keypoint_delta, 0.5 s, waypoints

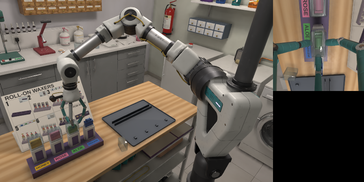R -271 639 771, -2 100 1, -14 -1 99, 34, tips 0 -25 199, 21 11 198, -19 10 198. Base. Camera 811, 3 49 87, 100 -6 0

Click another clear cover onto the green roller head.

R499503500499500515503500487t501517495i478482490m516490494 B500499500
